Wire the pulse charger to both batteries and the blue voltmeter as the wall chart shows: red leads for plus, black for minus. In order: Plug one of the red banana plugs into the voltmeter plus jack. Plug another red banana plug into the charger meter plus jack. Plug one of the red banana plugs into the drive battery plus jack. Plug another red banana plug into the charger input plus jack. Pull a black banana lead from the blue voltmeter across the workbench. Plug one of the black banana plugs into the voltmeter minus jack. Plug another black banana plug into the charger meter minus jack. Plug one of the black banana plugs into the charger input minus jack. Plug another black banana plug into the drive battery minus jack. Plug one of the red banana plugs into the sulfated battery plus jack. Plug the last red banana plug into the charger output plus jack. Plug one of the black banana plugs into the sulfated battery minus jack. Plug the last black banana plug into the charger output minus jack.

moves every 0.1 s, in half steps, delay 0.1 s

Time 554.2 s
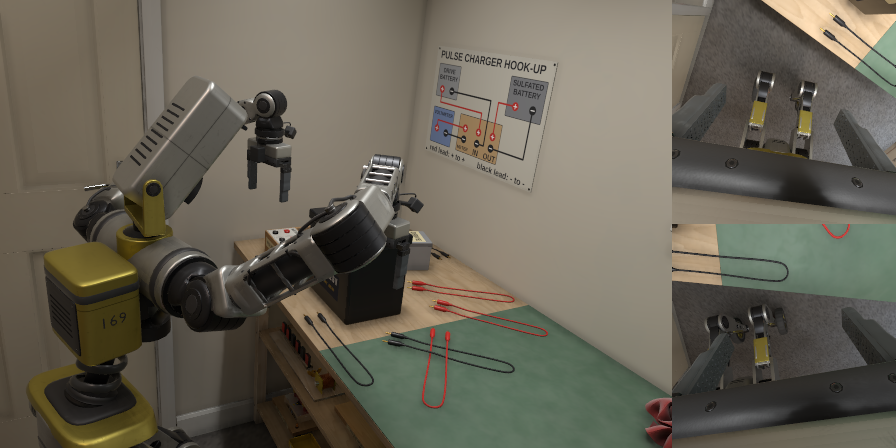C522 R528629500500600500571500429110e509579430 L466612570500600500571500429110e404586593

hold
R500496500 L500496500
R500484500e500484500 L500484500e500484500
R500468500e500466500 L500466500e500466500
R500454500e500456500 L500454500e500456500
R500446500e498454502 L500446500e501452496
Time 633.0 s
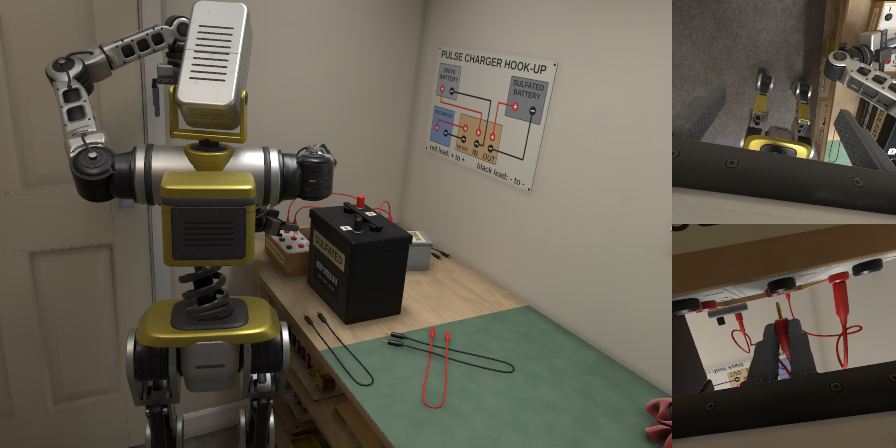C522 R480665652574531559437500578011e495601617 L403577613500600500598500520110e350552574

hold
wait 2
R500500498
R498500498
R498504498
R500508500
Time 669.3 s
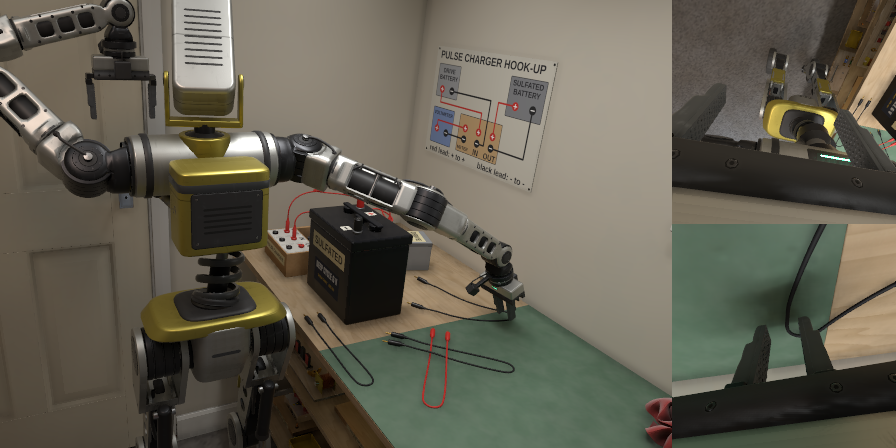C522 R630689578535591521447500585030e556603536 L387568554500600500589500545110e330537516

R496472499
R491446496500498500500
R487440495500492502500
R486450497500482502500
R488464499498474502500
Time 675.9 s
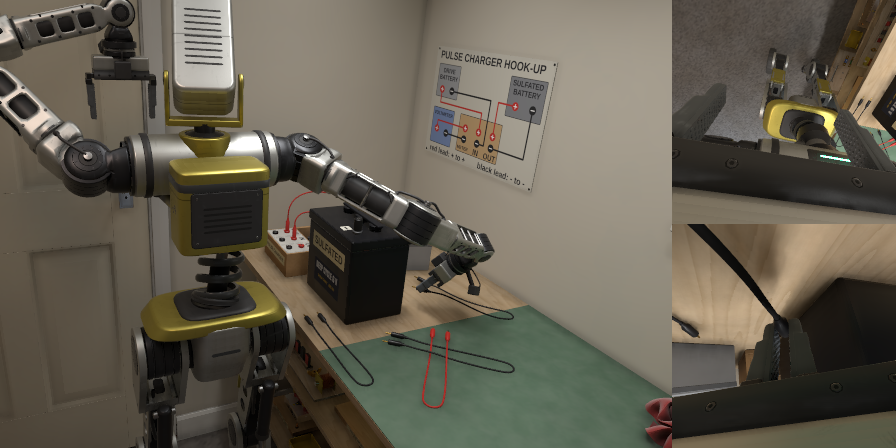C522 R572678591447577536445500417011e551608527 L387568554500600500589500545110e330536516

R531452552487484475500
R537456564485484474500
R537458572485484474500
R534460575488486473500
R526462576488486473500
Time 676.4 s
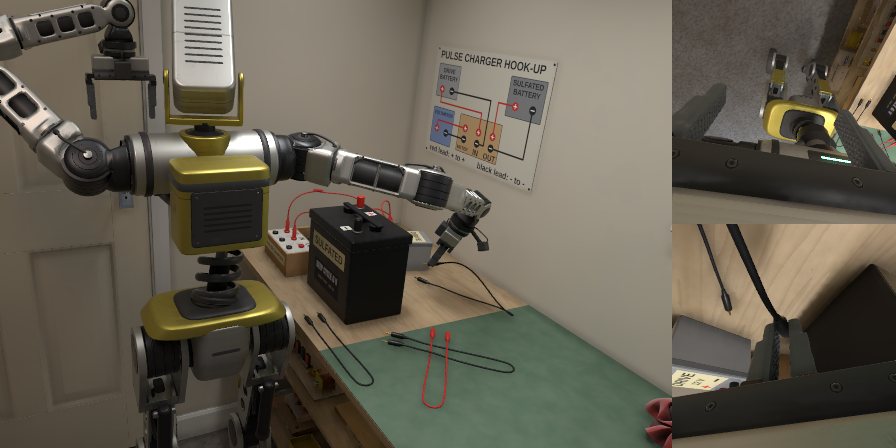C522 R580665607463591518458501409011e558593541 L387568554500600500589500545110e330536516

R519462572488484473500
R507460569490482473500
R500460566492482474500e499480551
R493458568496480472500
R488458571498480473500
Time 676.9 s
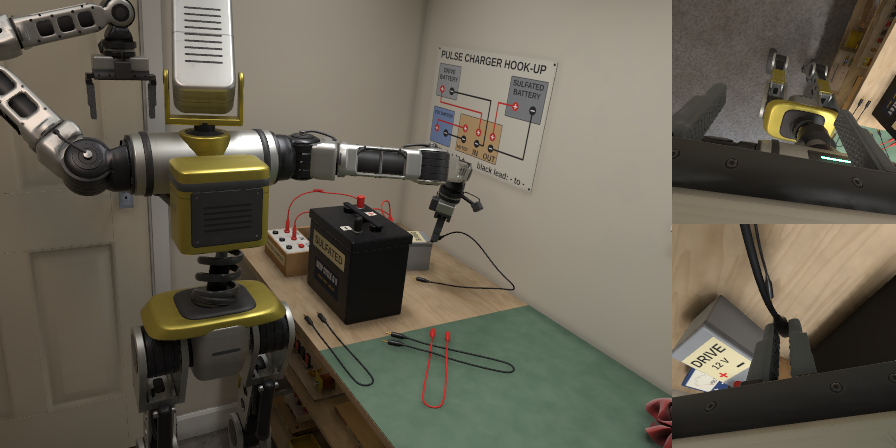C522 R583655626485599505473501404011e560584559 L387568554500600500589500545110e330536516

R483456574496480472500
R480456578496480474500
R478460579497480475500
R478462581498480473500
R478466579498480473500
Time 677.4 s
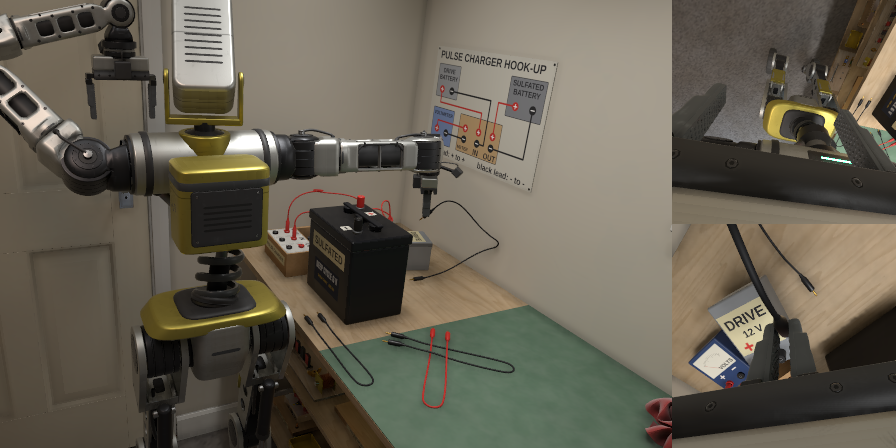C522 R578643646509600502492503400011e558581574 L387568554500600500589500545110e330536516

R476472577498480473500
R475482572498480473500
R474490570498480473500
R469498565502480472500
R464504561507482471500
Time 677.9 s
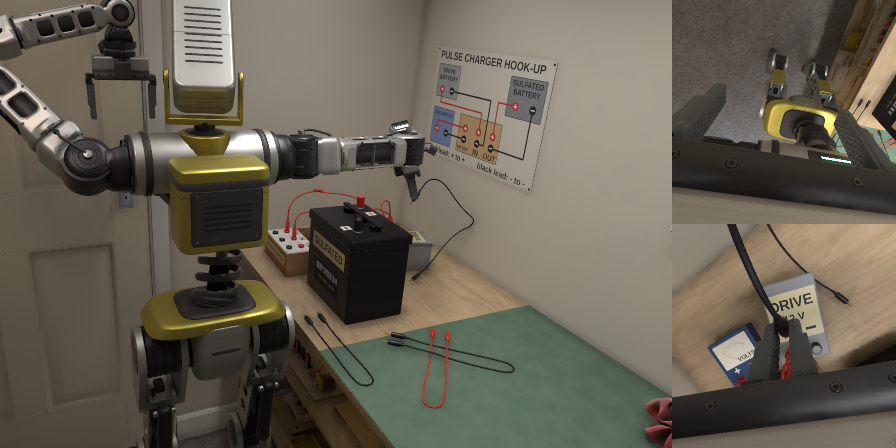C522 R571638666533594504511500401011e550583591 L387568554500600500589500545110e330536516

R455510555509482471500
R446516549508482473500
R438522546508482473500
R433528542509482471500
R428534537509482471500
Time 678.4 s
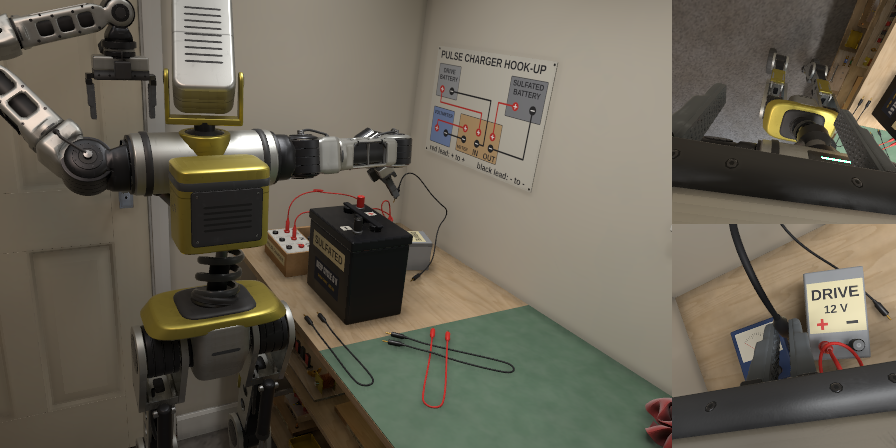C522 R556643681557580519530502405011e542587602 L387568554500600500589500545110e330536516

R427538533506484473500
R441534526505486479500e465512535
R457526517503490486500
R478510507503496495500
R494504501
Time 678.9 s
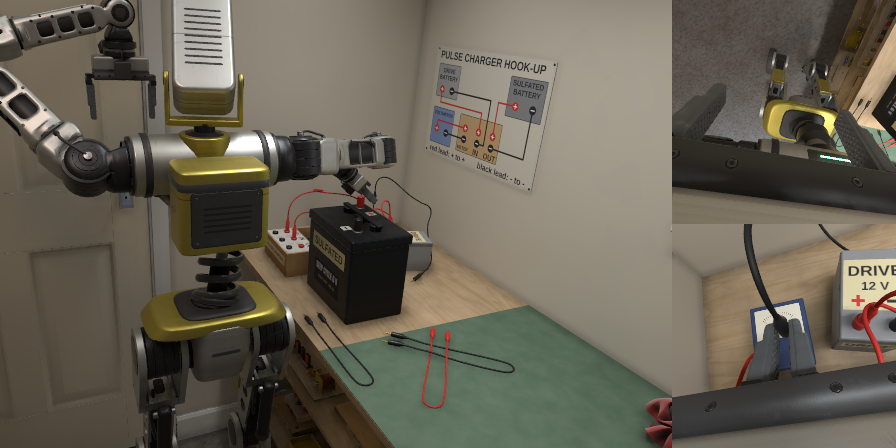C522 R542650687567569529540500408011e535590609 L387568555500600500589500545110e330537516

hold
hold
hold
hold
hold
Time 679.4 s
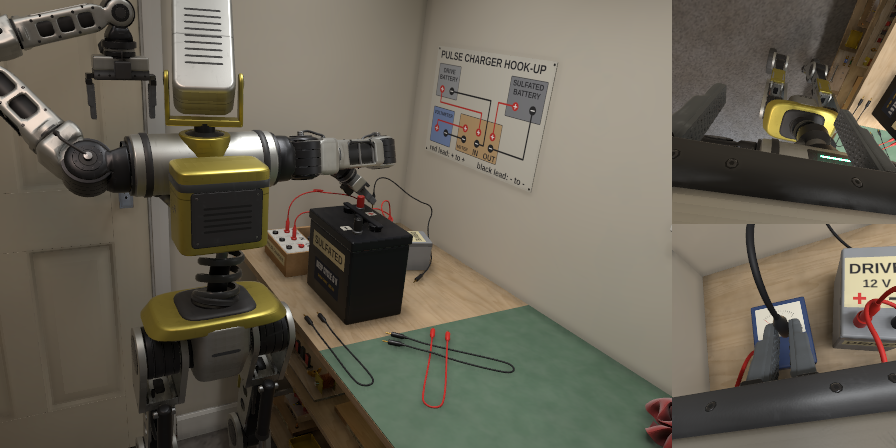C522 R542650687567568529540500408011e535590609 L387568554500600500589500545110e330536516

hold
hold
hold
Re497486505
Re494478509
Re494478507
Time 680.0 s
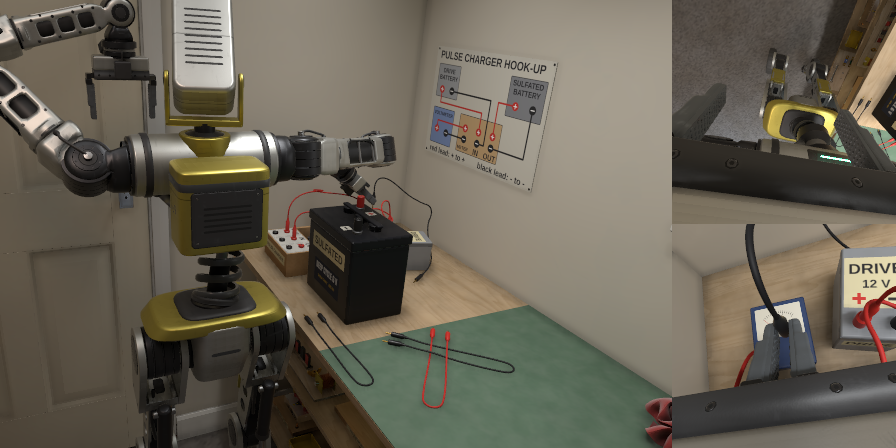C522 R542650687567568529540500408011e535589610 L387568554500600500589500545110e330536516

Re494482507
Re494482509
Re492480508 Le500504500
Re490478508 Le504502501
Re490478508
